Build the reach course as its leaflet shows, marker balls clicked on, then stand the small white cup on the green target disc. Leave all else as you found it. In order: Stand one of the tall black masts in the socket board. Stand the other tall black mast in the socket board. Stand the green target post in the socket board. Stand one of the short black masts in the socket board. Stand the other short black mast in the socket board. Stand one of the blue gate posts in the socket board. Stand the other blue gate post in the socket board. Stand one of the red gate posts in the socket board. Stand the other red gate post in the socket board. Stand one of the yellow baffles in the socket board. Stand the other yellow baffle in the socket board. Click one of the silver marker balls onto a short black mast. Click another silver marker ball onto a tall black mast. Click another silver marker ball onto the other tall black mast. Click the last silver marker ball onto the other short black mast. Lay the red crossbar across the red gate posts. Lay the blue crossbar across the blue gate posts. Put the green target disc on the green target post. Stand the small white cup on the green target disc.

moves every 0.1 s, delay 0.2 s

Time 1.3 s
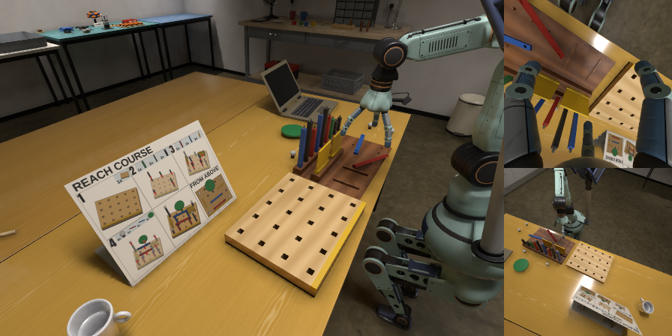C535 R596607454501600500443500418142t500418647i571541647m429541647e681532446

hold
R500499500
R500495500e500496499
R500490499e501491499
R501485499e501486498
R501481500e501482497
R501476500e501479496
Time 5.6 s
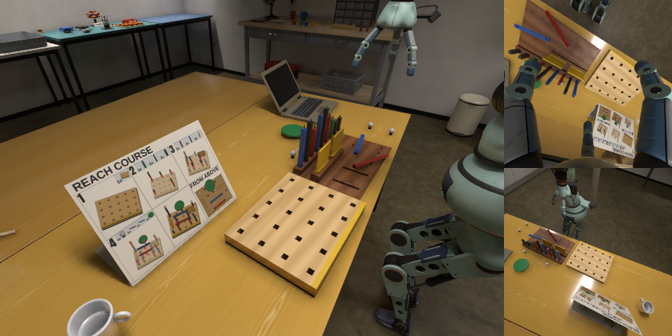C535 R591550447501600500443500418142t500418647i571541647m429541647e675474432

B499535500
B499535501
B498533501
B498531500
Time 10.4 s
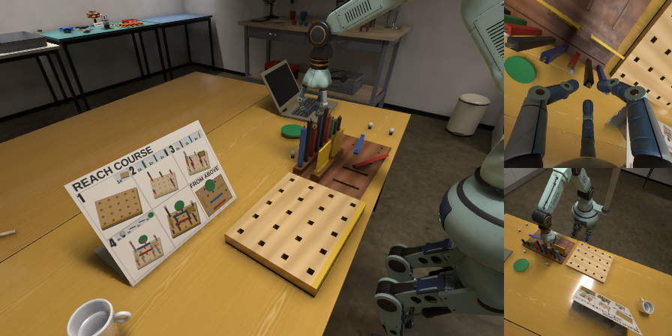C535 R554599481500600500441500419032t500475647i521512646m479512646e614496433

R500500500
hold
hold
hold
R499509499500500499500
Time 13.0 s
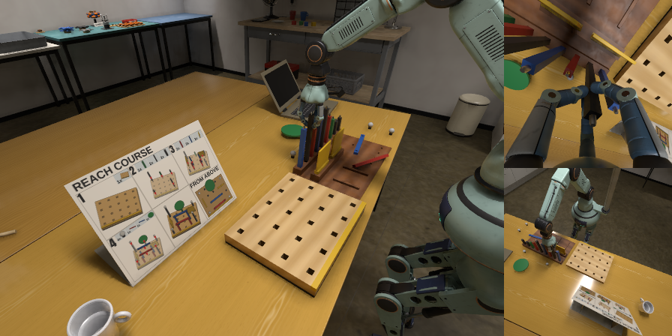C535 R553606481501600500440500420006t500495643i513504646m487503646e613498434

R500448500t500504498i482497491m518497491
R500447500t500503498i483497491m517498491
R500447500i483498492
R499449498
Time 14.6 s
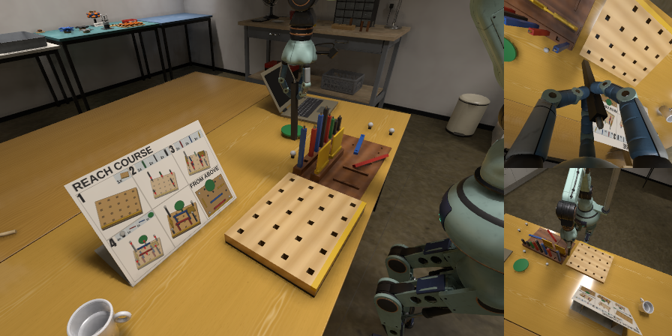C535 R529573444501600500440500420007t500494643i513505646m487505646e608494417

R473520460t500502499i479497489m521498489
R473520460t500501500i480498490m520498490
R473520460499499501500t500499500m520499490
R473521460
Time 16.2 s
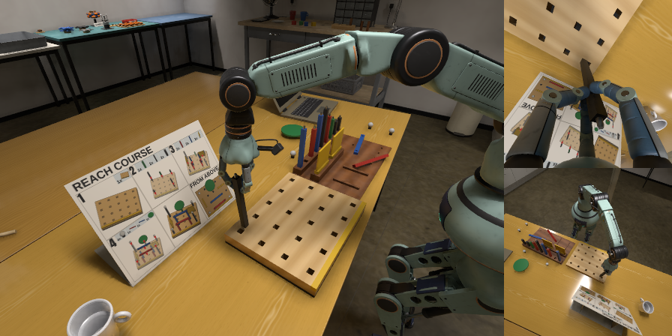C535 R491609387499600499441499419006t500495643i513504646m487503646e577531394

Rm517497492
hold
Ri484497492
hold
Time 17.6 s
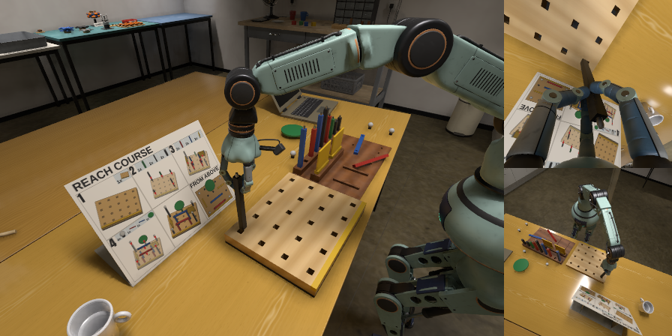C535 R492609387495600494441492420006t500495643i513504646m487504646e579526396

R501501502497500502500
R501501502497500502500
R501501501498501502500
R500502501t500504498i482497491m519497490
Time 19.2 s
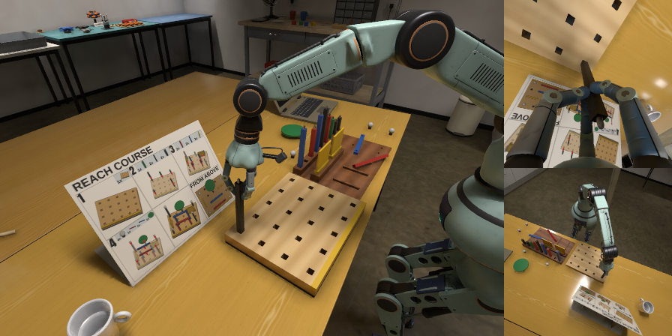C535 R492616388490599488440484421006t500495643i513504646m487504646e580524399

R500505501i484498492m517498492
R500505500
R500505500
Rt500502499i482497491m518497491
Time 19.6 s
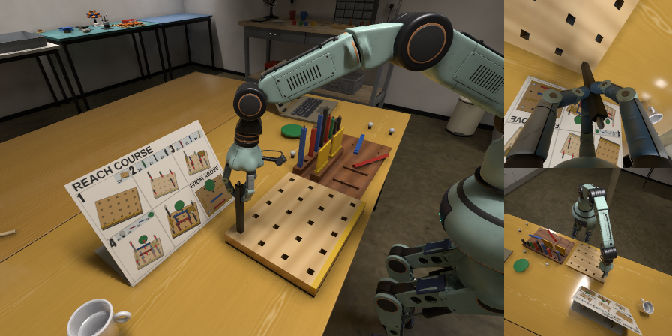C535 R492618388490599488440484421006t500494643i513504646m487504646e580525399

hold
Rt500503499i481497491m519497490
hold
Rt500502499i487496494m514496493
Rt500500499i495499498m505499498
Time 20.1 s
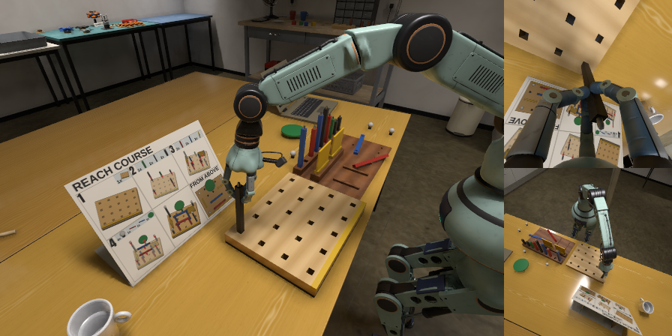C535 R492618388490599488440484421006t500495643i513504646m487504646e579525399

Rt500498500i501500500m499501500
Rt500497500i503502500m497502500
Rt500495501i504503500m496503500
Rt500486502i509508500m492507500
Rt500486503i506506501m494506501
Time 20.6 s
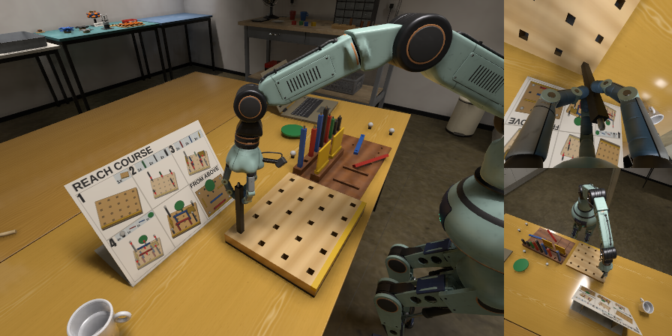C535 R492619388490599488440484421013t500491643i516506646m484505646e579525399

Rt500489502i503504501m497505501
hold
Rt500497500
R500499500
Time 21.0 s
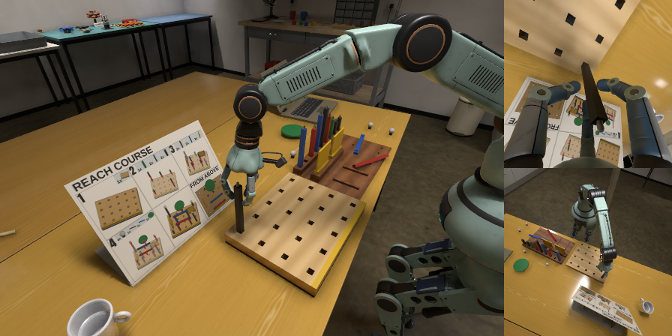C535 R492619388490599488440484421032t500477646i522512647m479512647e579525399

R500491500t500499500
R500480500
R501467499i500501500
R503459502
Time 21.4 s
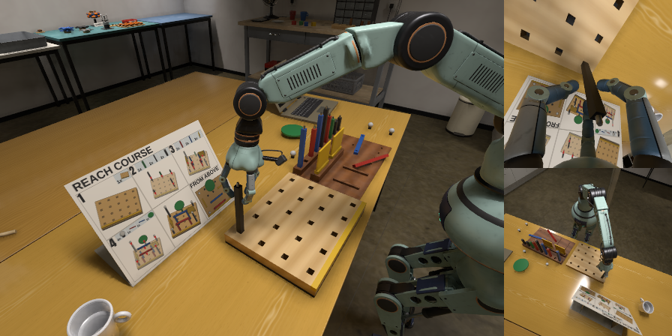C535 R492616388490599488440484421033t500476646i521512647m479512647e580525399

R511465515501500499500
R520477529
R525487538501500499500
R528493541501499498500
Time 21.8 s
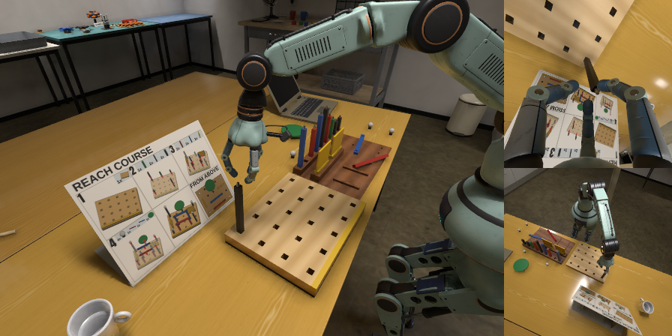C535 R495601393490599489440485421033t500476646i521512647m479512647e584517400

R529496541501499498500
R528497541502500499500
R529498541502500499500
R529498542502500498500
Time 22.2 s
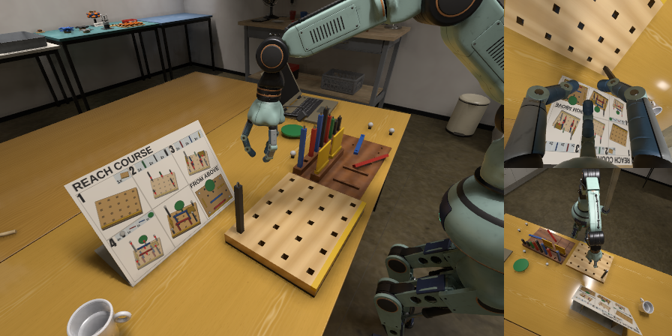C535 R507598411492599490441487421033t500476646i521513647m479512647e593506408

R529498542
R529498542501500498500
R529498541502500498500
R528499541
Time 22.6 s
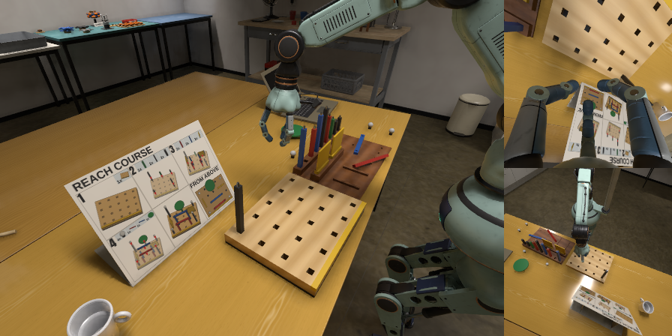C535 R522597432493599492440489420033t500476646i521513647m479512647e603499417

R528500541502500498500
R529499542
R529499542
R529500541502500498500
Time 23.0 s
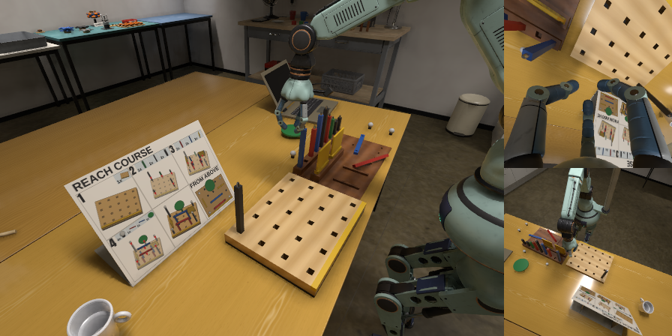C535 R533596448495600494440492420033t500476646i521513647m479512647e608496421

R529499542
R529499541502499499500
R529500541502499499500
R529501541502500498500
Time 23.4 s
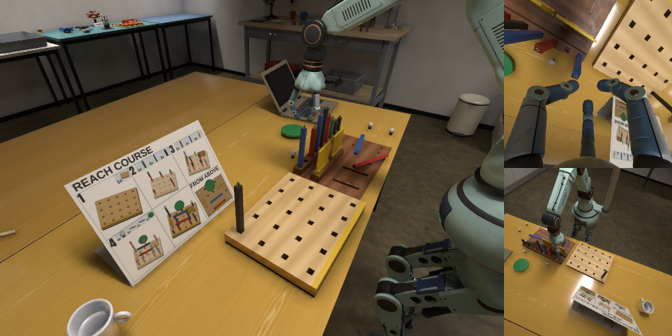C535 R546596467496600495440494420033t500476646i521513647m479512647e613495427

R529501542
R528501542502500499500
R528501542502500499500
R529502541502500498500
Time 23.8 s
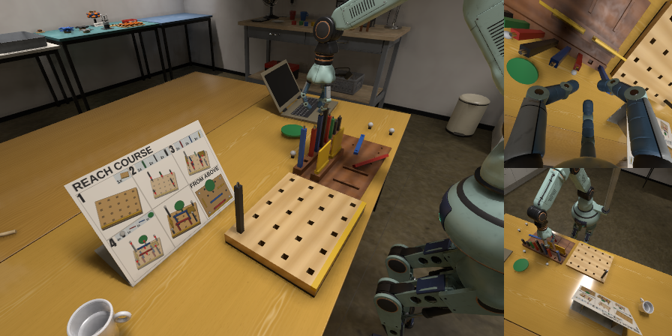C535 R560596488498600497441497419033t500476646i521513647m479512647e618496436

R528503540
R526505537502500499500
R517510525
R509513513501500499500
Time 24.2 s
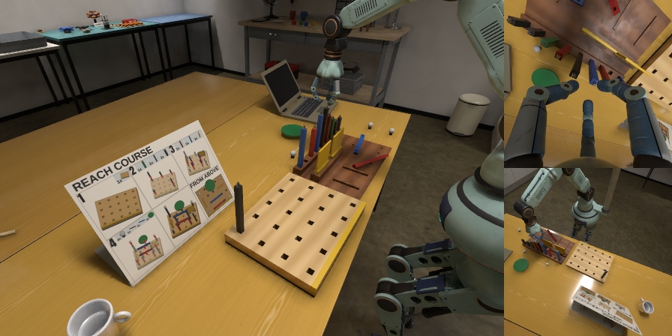C535 R570597504499600499441499419033t500476646i521513647m479512647e620498442

R503509505
hold
hold
R500500499
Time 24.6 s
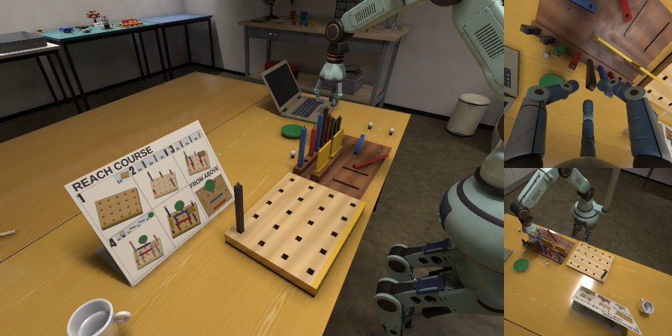C535 R574601510500600500441500419033t500476646i521513647m479512647e621501446

hold
hold
R499509499
R499520499499501499500
R500527499
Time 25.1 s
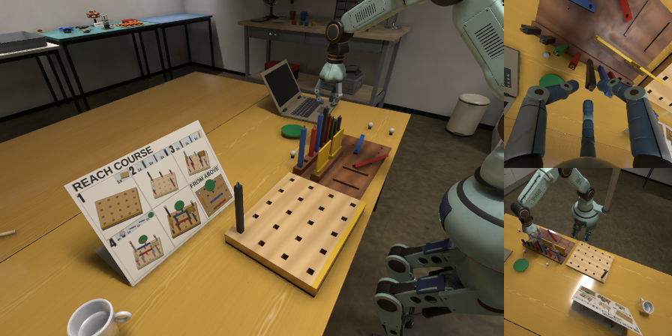C535 R574602509500600500441500419033t500476646i521513647m479512647e620501446

R500530500
R500526500
R501521500
R501512500
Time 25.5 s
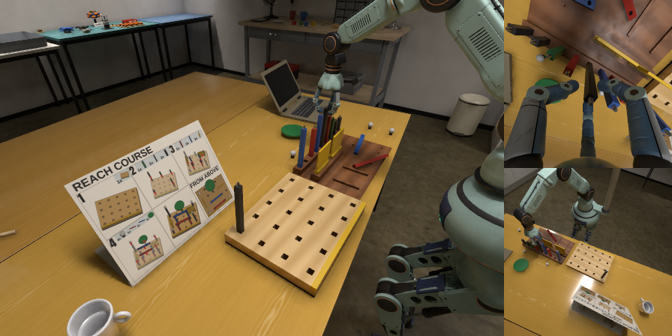C535 R574614509501600499440500420033t500476646i521513647m479512647e617506450

hold
hold
hold
hold
Rt500511501i490494500m511494500
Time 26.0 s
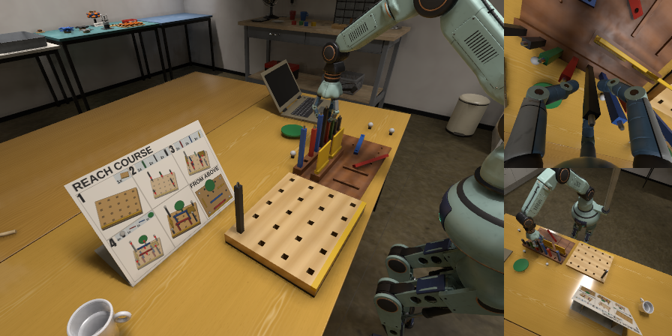C535 R574618509501600499440500420033t500476646i521513647m479512647e617507451

hold
Rt500509500m507496500
Rt500504498i493496497m506496497
Rt500507495i487494492m513493492
Rt500510494i482491489m518491489
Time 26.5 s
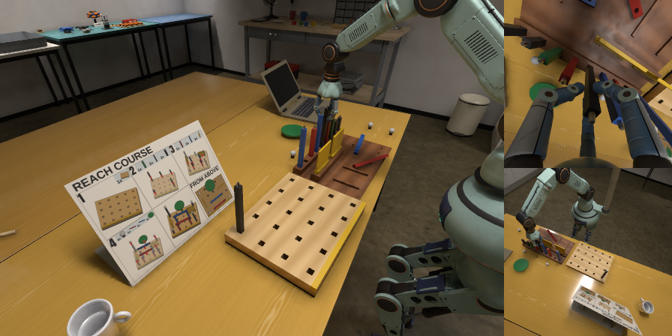C535 R574618509501600499440500420015t500486647i515507648m486507648e617507451

Rt500511493i480491487m520491487
Rt500510494i481492488
R500495500
R500485500t500509495
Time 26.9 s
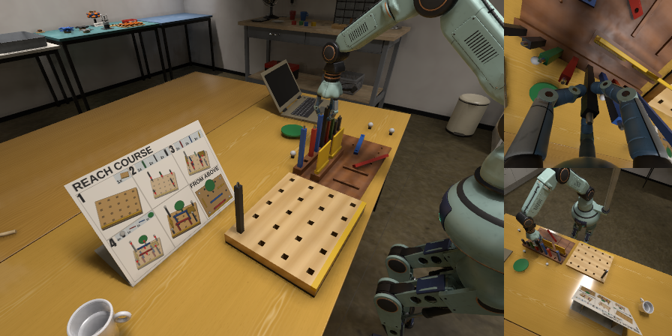C535 R574618509501600499440500420010t500489644i513505646m487505646e617507451

R500472499m520493488
R500461499
R502453496
R504451492
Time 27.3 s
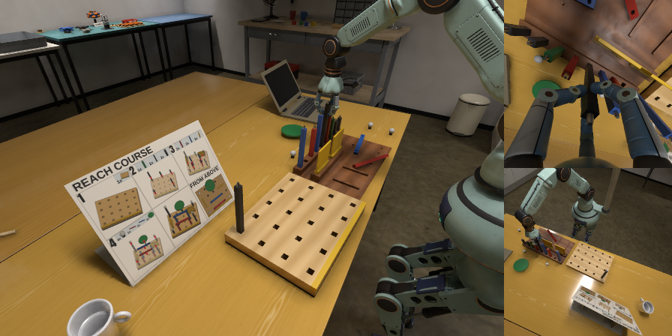C535 R574609509501600499440500420010t500490644i513505645m487504646e619503447

R507454485
R510459476
R514470466
R518483458
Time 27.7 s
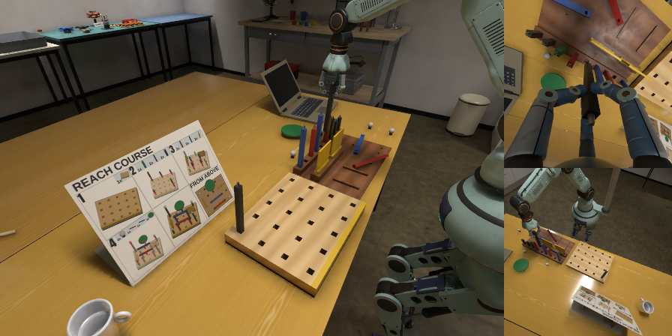C535 R577588504501600500440500420010t500490644i513505645m487504646e626492438

R520497455
R519506453
R517511453499500500500m521494488
R514513453
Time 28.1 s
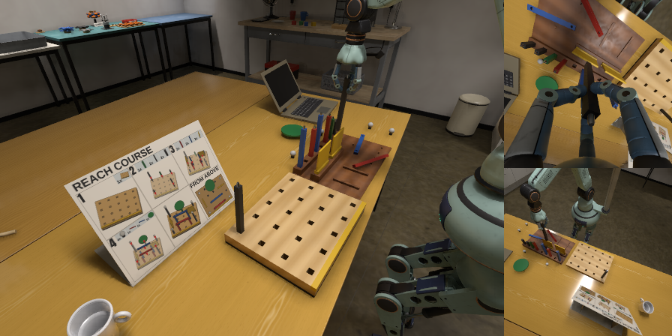C535 R584582488501600500440500420010t500490644i513505645m487504646e633484426

R509513452
R505512451
R502513451499500501500
R498513450
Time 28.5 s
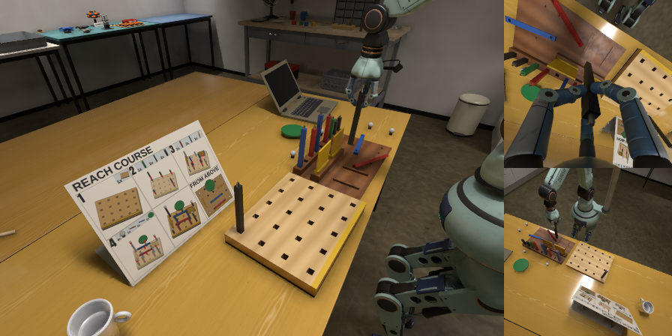C535 R590588467501600500440500420009t500490644i513505645m487505646e641478414

R493513451i480493489m521494488
R489512451
R487512452
R486513453
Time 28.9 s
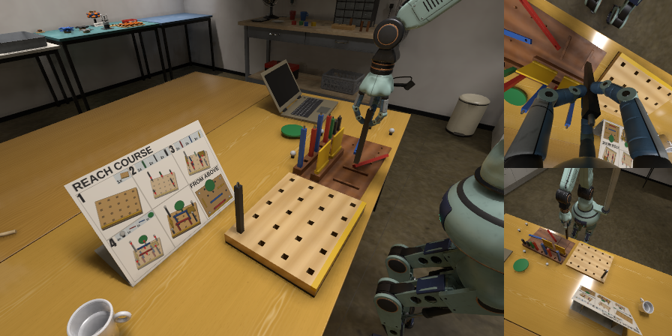C535 R590593445500600500440500420009t500490644i513505645m487505646e646476408

R486515453
R486517456
R488519466498499501500
R492520480
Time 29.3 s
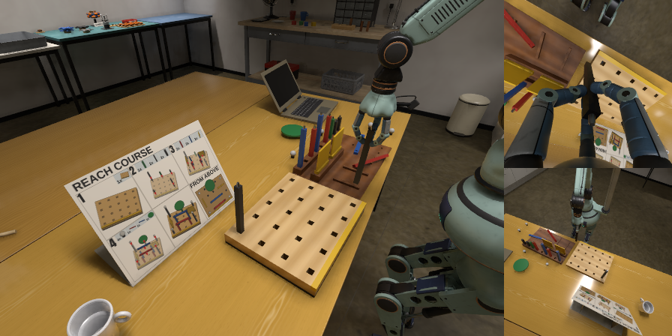C535 R584600422500600500440500420009t500490644i513505645m487505646e642476406

R497516492t500508496i479494488m521494488
hold
R500501500
hold
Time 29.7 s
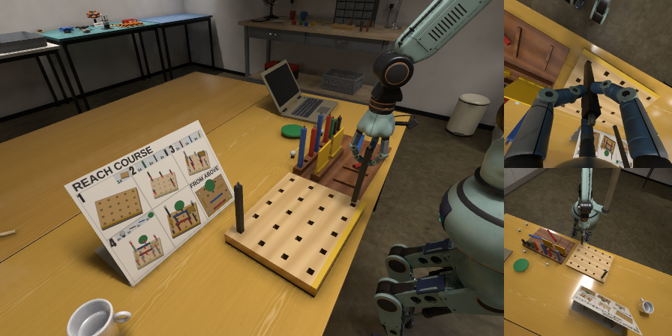C535 R581608414500600499441499419009t500490644i513505645m487505646e637478407

hold
hold
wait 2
R499501500
R498503501499501499500i479494488m522495488
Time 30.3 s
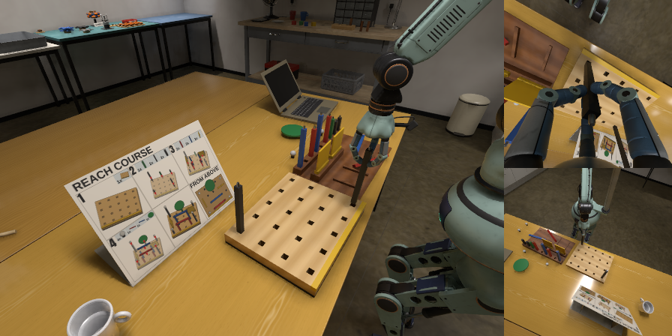C535 R581607414499600499441499419009t500490644i513505645m487505646e637478407

R498505502
R499505501
R500505500
R500506500
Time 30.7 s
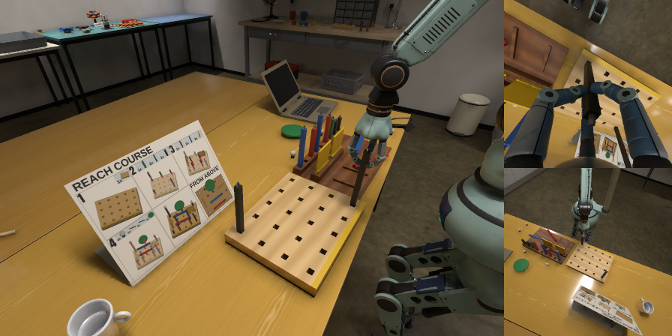C535 R580609414500600498440498420009t500490644i513505646m487505646e634479407

R500506500
R500505500
R500505500t500507496m522495487
R500505500
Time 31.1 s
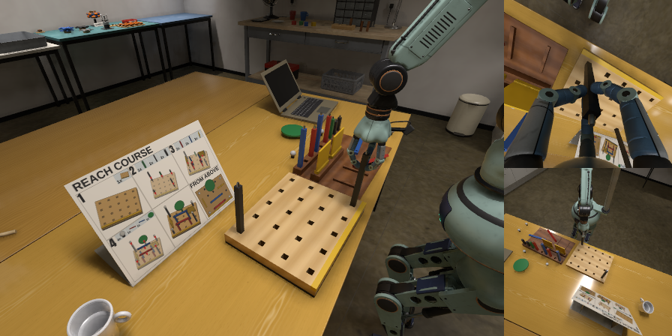C535 R580612414500600498440498420009t500490644i513505646m487505646e632479408

R500505500
R500505500i479495488
R500506500t500507497
R500506500i478495488
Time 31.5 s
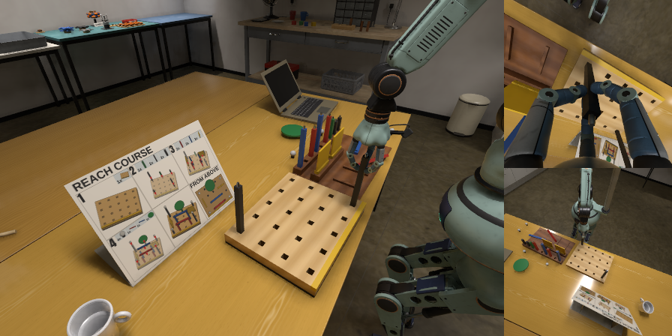C535 R581614414500600498440498420009t500490644i513505646m487505646e631480408

R500505500
R500505500
R500505500
R500505500
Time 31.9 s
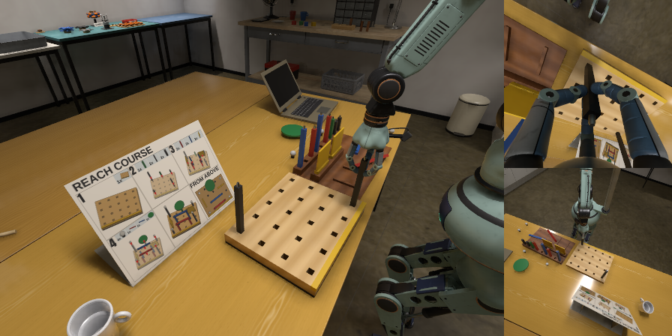C535 R581617414500600498440498420009t500490644i513506646m487506646e628481409

R500504500
R500500500t500506497
hold
hold
hold
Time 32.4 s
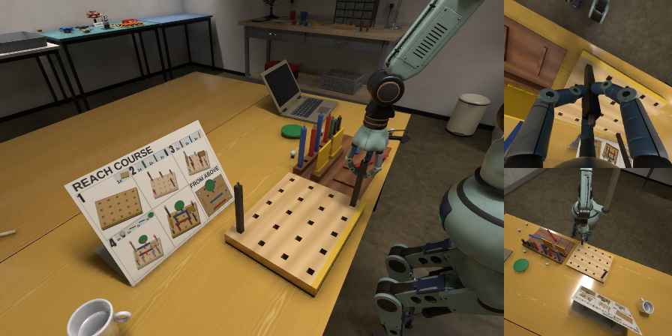C535 R581617414500600498440498420009t500490644i513506646m487506646e627482409

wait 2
Rt500505497i482493489m519493489
R501500500t500502499i491498496m510498496
Rt500499500i500501500m500501500
Rt500498500i502502500m498502500
Rt500496500i503502500m496502500
Rt500490501i507505500m493505500
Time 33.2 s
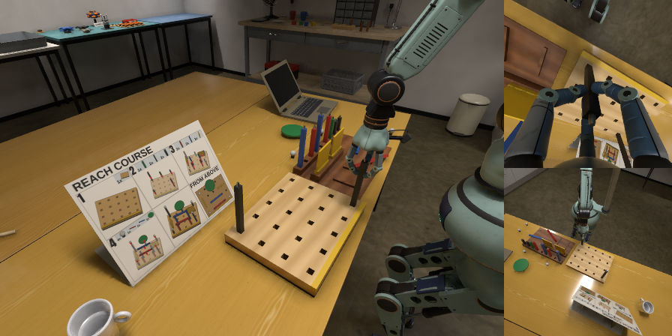C535 R581617414500600498440498420013t500489644i515507646m485506646e627481409

Rt500490502i507505501m493505501
Rt500492502i504504501m496504501
Rt500495501
R500493500m500501500
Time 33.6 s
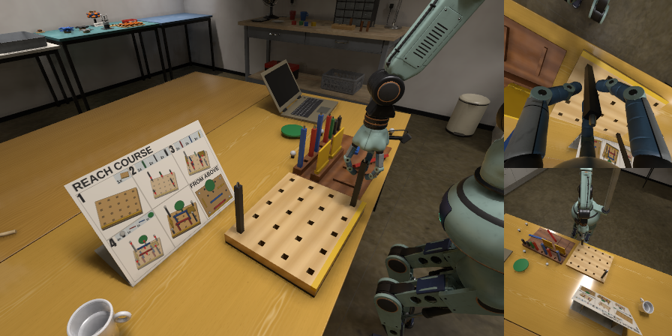C535 R581617414500600498440498420031t500479646i521512646m479511647e627481409

R500482500
R500469500
R500458502
R502465517
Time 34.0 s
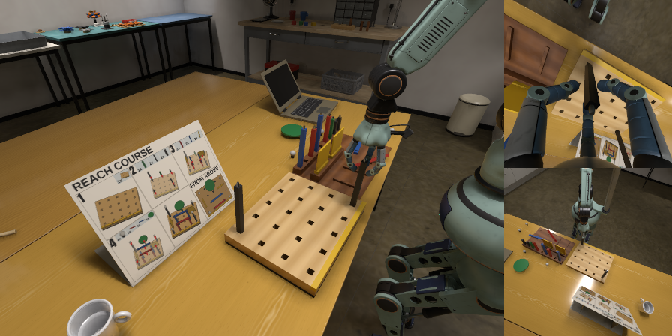C535 R581610414500600498440498420033t500476646i521512647m479512647e634479408

R503481537
R503493550
R504499554
R505501554
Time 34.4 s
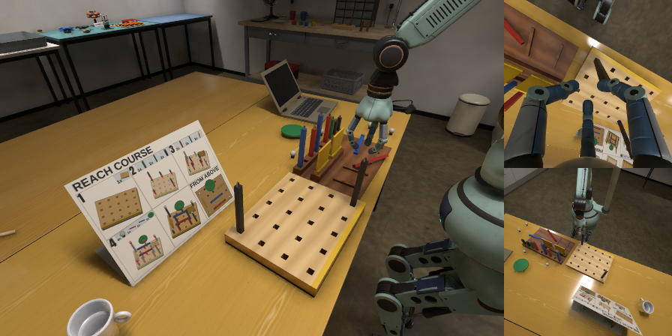C535 R581599428500600497440498420033t500476646i521512647m479512647e641477408

R504502553502499500500
R504504554
R505504554
R505504554
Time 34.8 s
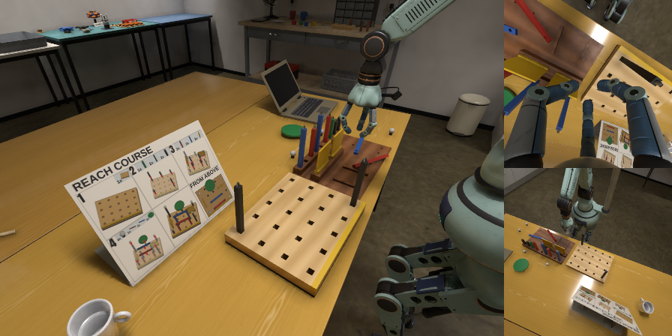C535 R583600448500600497441498419033t500476646i521512647m479512647e637479413

R504505553
R504506553
R504506554502500499500
R504506553
